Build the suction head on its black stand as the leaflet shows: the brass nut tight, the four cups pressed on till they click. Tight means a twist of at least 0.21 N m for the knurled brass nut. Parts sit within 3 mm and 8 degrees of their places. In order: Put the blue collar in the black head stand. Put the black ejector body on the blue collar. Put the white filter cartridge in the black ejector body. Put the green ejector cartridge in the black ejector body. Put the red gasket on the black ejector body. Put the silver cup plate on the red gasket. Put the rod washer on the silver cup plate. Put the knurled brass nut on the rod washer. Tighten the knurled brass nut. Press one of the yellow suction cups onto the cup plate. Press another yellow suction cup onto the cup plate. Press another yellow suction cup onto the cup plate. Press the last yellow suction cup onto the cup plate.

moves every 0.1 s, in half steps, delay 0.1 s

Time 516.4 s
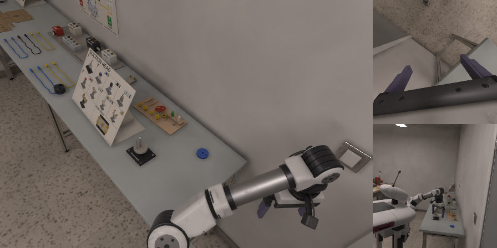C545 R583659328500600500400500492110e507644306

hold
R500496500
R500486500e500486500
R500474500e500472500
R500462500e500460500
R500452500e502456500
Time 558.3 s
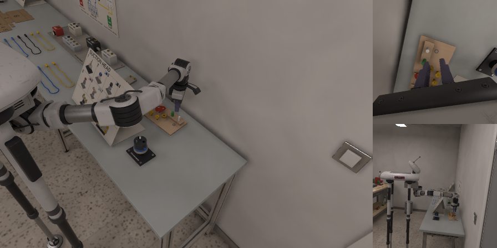C545 R513706481499600500478500402023e469640403

R510542509
R503516501
hold
hold
R502520499502500499500
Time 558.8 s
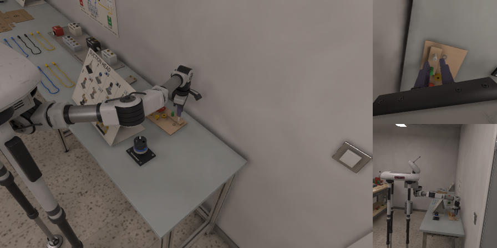C545 R516715484500600499474499403023e470645407

R504538499
R504542499
R500530500
R500516500
hold
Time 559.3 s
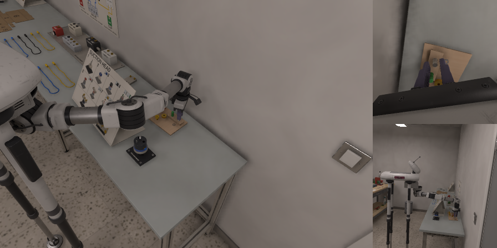C545 R516722484500600500474500404023e470648407

hold
R500500500500500500477
hold
hold
hold
hold
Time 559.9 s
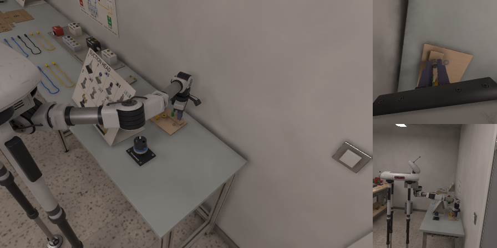C545 R516723484500600500474500403010e470649407

hold
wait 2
R500474500
R497444497
R490416487e492460475
R480406471500502500500e490456459
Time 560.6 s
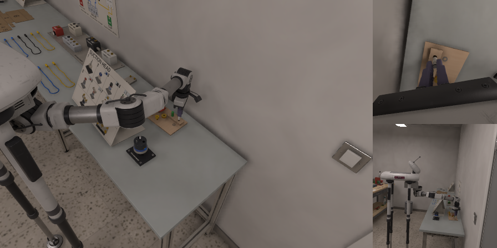C545 R516713483501600500474500403010e470644405

R466412451e486452437
R454428432500504500500e479450418
R444446419501506502500e472454406
R440462412
R438476408499504503500
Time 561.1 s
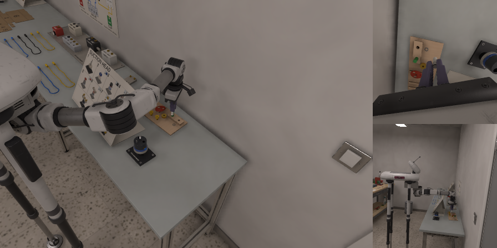C545 R505696468501600501471501404010e465633389

R435486407499506503500
R435494405499506503500e454500400
R434502403499504503500e453524398
R435512405499504503500e445522399
R438520408e441516409
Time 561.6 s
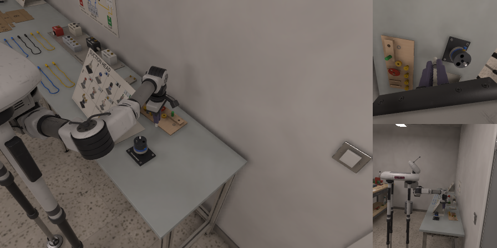C545 R486694441501600501467501406010e450631358

R448528424e445510427
R461530444501502502500e458512448
R478522472e478512472
Re494508491
hold
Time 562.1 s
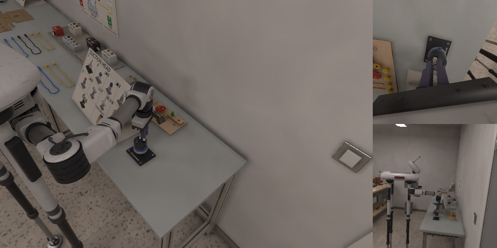C545 R478699429500600501465501406010e441634346

hold
R499508498
R497514499
R497520499
R500520500
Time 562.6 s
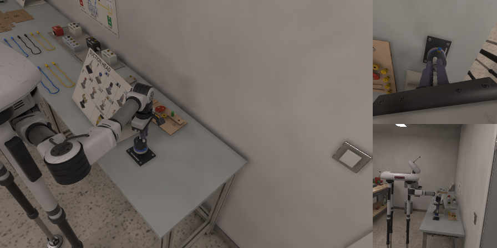C545 R478701429500600501465501406010e441635346

R500526500
R500532500
R500530500
R500524500
R500514500
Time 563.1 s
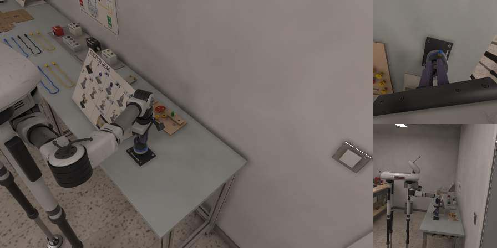C545 R478709429500600501465501406010e442638346

hold
hold
R500502500500500500513
hold
hold
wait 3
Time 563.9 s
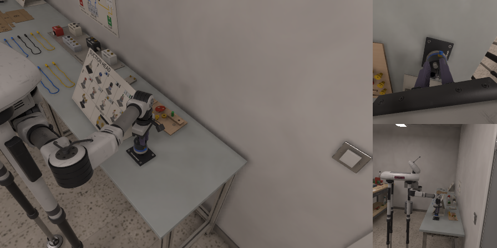C545 R478709429500600501465501406022e442639346

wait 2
R500474500
R501444504500500500504
R508418514500506500500
R514410529500512500500
R525422557500518500500
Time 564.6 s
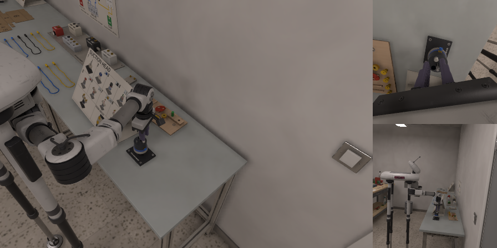C545 R478699430500600501464501407023e442634347

R535446579500522500500e554488571
R541476593498526501500e569518582
R543502597500528500500
R543522597499530498500
R544530595499530498500
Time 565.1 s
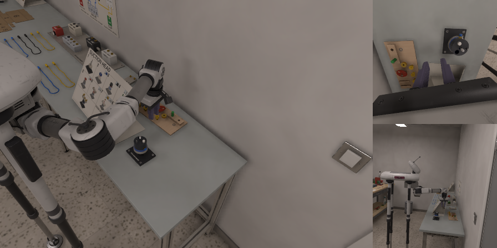C545 R488688452500600500443500418026e457631370

R541540593500530500500
R542546589500530500500
R541552587501528497500
R538556586501524497500
R537562582501520497500
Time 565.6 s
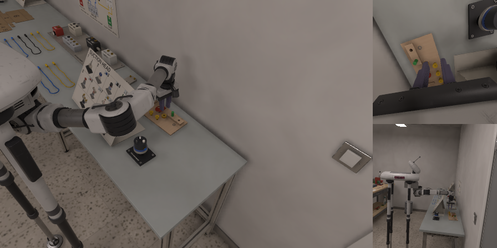C545 R499699476500600500424500435026e467637394

R536564576501516497500
R531562561501510497500
R521554543
R511532523
hold
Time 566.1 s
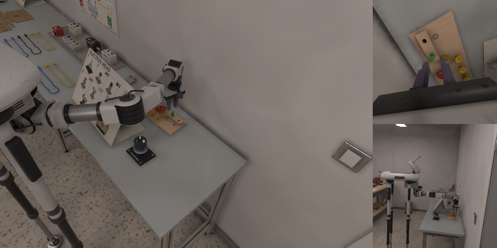C545 R506713491500600500418500443026e470644409

R502500499
R499500498500500500500
R500504500
R502520499
R504536500501500502500
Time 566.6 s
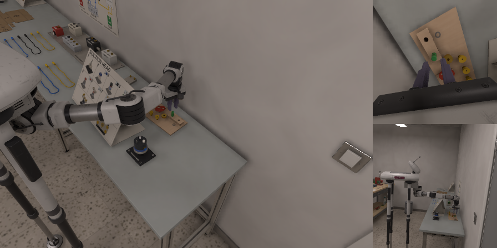C545 R506715492500600500418500443026e470645410

R502540499
R500532500
R500516500
hold
hold
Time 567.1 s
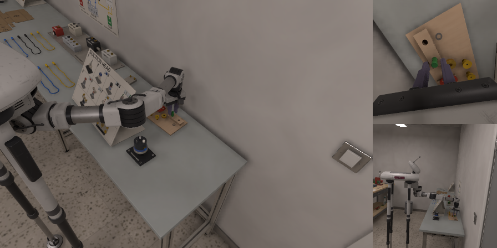C545 R507723492499600500418499443026e470650411

R500500500500500500474
hold
hold
hold
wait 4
R500476500
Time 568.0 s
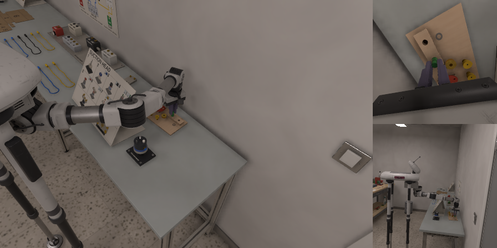C545 R507723492499600500418500443013e470650411

R499448498
R495420493
R490408485500502500500e493458477
R483404472500506500500
R476406460500510500500
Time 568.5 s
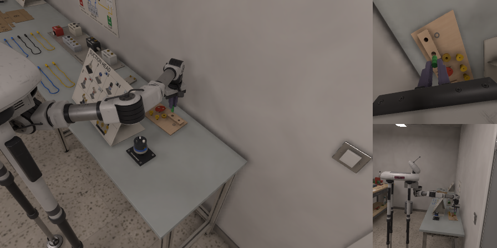C545 R506708491500600500418500443013e469642408

R471410449500512500500
R466416442501512502500
R462424436499512503500
R458430431499514503500
R454438426499516503500e474478424
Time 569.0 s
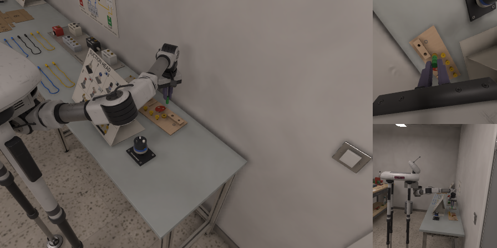C545 R498685477500600501412501452013e464629393

R452444422500516500500e475496420
R453454418500514500500e469496416
R448464413499514503500
R445480410499514503500
R445498410499514503500
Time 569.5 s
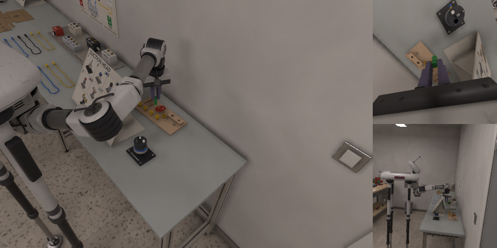C545 R485672457501600501407501464013e455624372

R452526416499512503500
R458554426501510502500
R468580446501506502500e473542442
R478592466500504500500e486546460
R489586483e498540479
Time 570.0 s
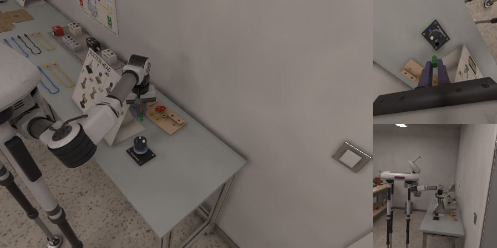C545 R473681437500600501404500473013e443628352

R497570493500502500500
R499554498
R500544500
R500526500
hold
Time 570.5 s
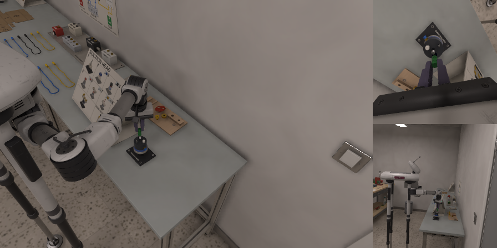C545 R472698435500600501403500475013e444635349

hold
hold
R500506500
R499514498
R499518498
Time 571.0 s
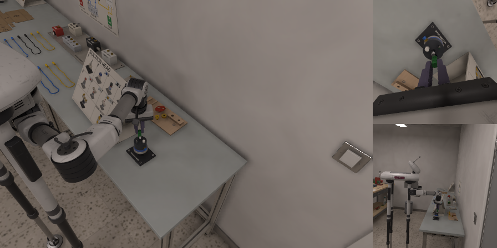C545 R472701435500600501403500475013e444636349

R500520500
R500526500
R500532500
R500530500
R500524500
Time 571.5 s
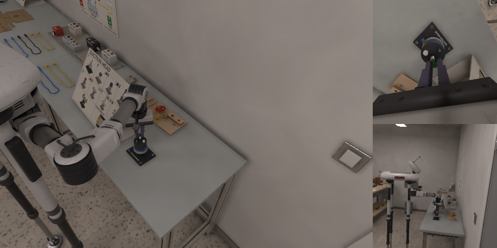C545 R472707435500600501403500475013e445639348

R500512500
hold
hold
R500500500500500500513
hold
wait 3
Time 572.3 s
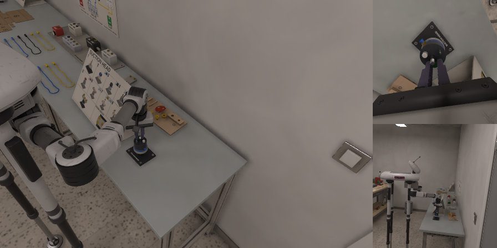C545 R472709435500600501403500475018e445640348

hold
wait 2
R500472500
R501440502500498500537
R503412507500494500500e495464509
R504400516500488500500e500462517
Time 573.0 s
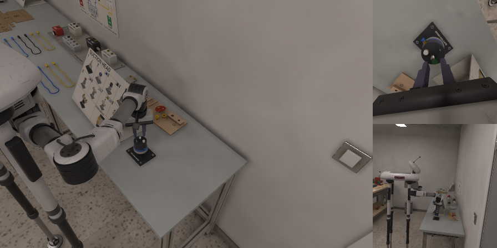C545 R472703435500600501403500474026e444637349

R507396529500482500500e509460529
R512398541500478500500e519460542
R516408558498472501500e532466558
R520422572498468501500
R524442587500466500500
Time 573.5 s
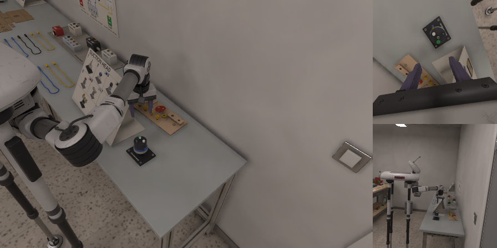C545 R475675445500600500410500455063e450626361

R526462599500464500500
R528486605500464500500
R528506605500462500500
R529528600502462499500
R527544597502462499500
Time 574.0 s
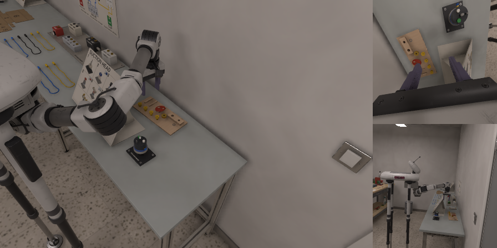C545 R482670471499600500430499429063e462626387

R526560589501464497500
R523574581499464498500
R522586571502466499500
R518594562502468499500
R515600550501472497500
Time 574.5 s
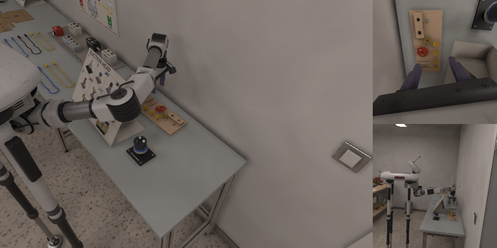C545 R488685490499600500454499411063e467634403

R514606540499474498500
R509610529500480500500e510566526
R506610521502486499500
R504598511
R502578506
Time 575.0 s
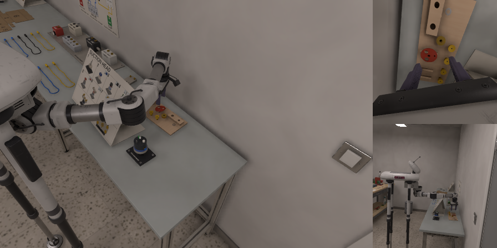C545 R491714501500600500473500404063e470652413

R501544502
R500516500
hold
hold
R500500504496510495500
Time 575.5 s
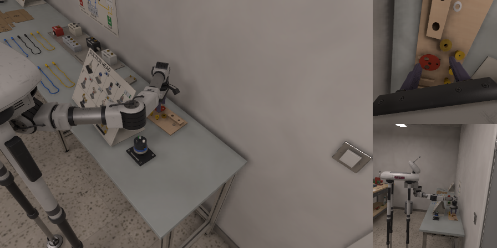C545 R491722501500600500473500404063e471655413

R499502509492522490500
R496502512490528487500
R497502510492530486500
R497500510492530486500
R497500510492530486500
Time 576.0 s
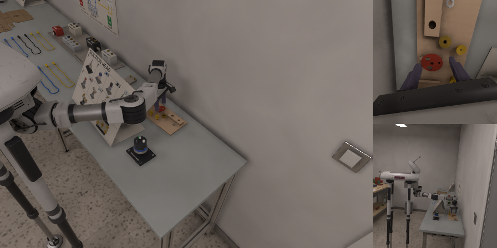C545 R491723503509599493454498411063e470652420

R496504512494530485500
R497508510494528485500
R498520507496518491500
R499530503499506496500
R500528500
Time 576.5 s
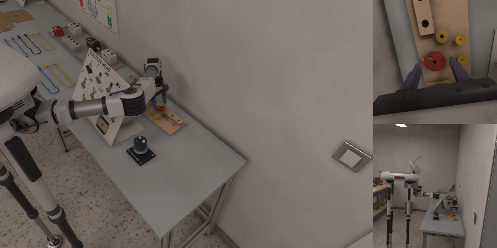C545 R490725505516597485436499423063e469651426

R500520500
R500510500
hold
hold
R500500500500500500486
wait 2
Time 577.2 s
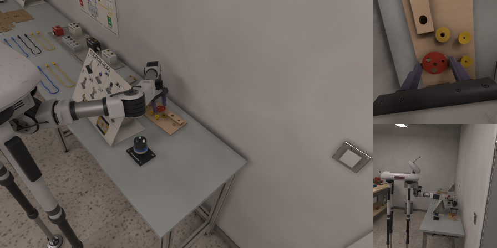C545 R490729506517597485436499423063e469653427

hold
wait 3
R500500500500500500496
hold
hold
R499468498
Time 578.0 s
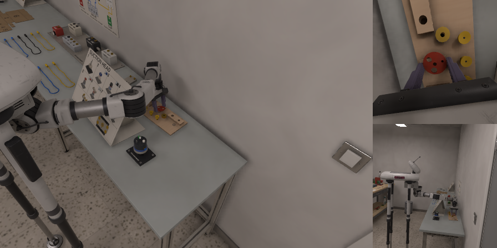C545 R490729506517597485436499423051e469653427

R500434496
R498406490503502501500
R496394484503504503500
R493388472503506503500
R492390462503506503500
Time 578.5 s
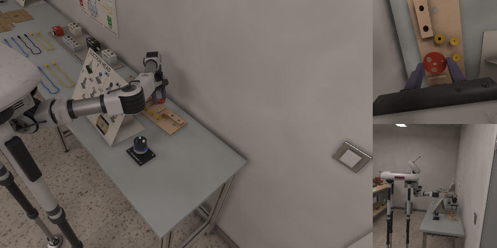C545 R490709503516598487434500425051e468641420

R489396451504506505500
R488402442504508505500e492458436
R486408432504510505500
R483414425505510507500
R482422417507510506500
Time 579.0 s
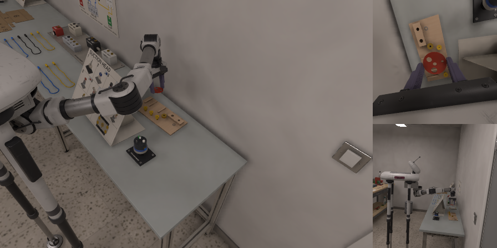C545 R486683488512599490429502429051e466629403

R480432411507510506500
R479442403505510507500
R479454397506510509500
R476470391506510509500e466504393
R476488389505510507500e462514392
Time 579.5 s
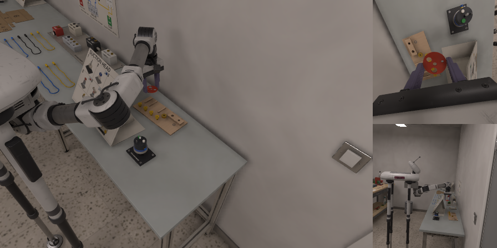C545 R480667464506600496423502436051e458624377

R478512390505510507500e458528394
R480536394505508507500e455540397
R481564409503508507500e460552408
R485584424502508506500
R490600446501506504500
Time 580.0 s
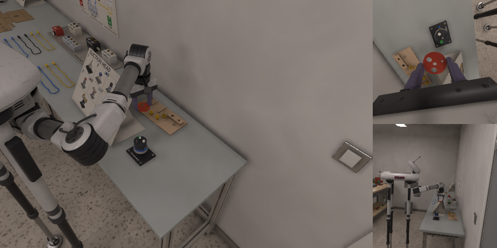C545 R475675438501600499419501442051e447635352

R492606462501504504500
R494600479
R498582490
R499548496
hold
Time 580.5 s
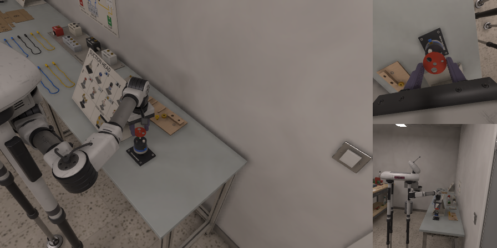C545 R473698431499600500417499444051e444645346

hold
hold
hold
R501506502
R503514501
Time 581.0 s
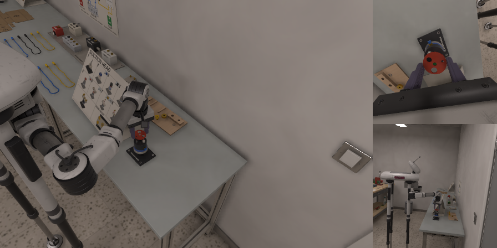C545 R473700431499600500417500444051e444646345

R503518501
R500518500
R500518500e501516497
R500524500
R500522500
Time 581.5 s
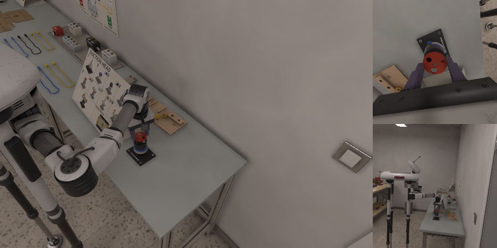C545 R473704431499600500417499444052e444648345

R500516500
R500518500
R501518502
hold
R500506500
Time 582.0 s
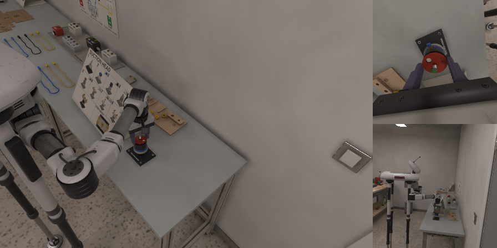C545 R473708431499600500417500444054e444651345

hold
R500506500500500500500
R500504500
R500490500500500500490
R500472500
R501458502
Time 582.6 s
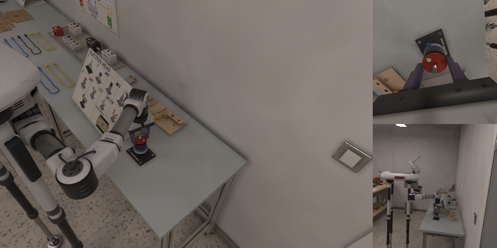C545 R473708431500600501417500444055e444651345

R500458500
R500474500
hold
hold
hold
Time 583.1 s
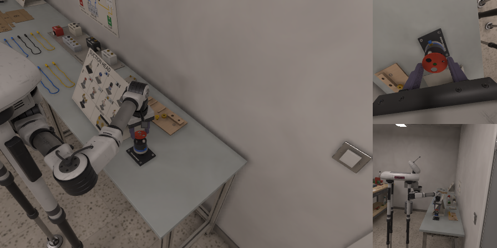C545 R473700431500600501417500444055e444647345

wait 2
R500482500510500505500
R500468500518502508500
R500490500523502508500
R500524500521502509500
R500530500
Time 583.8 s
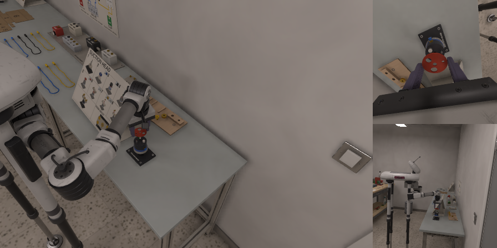C545 R473697431496599511417503445055e441650342

R500512500505500502500
hold
R500500500500500500500
R500502500
R500508500
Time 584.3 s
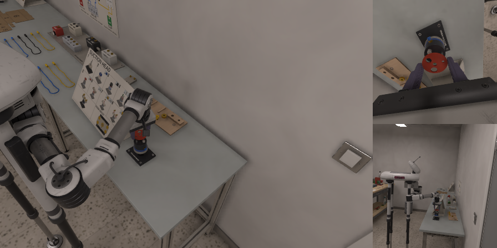C545 R473700431493598517416504445055e439655340

R497514499
R497520499
R500522500
R500526500
R500534500e503524501
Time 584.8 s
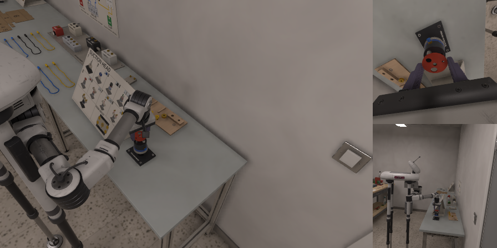C545 R473702431494598517416504445055e439656340

R500524500e502518499
R498520501e502510499
R500512500e501508502
Re501504502
hold
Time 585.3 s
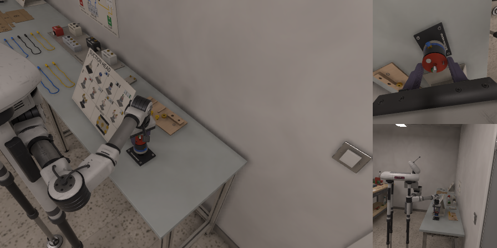C545 R473708431493598517416503445055e439659340

hold
R500502500500500500510
R500502500500500500508
hold
hold
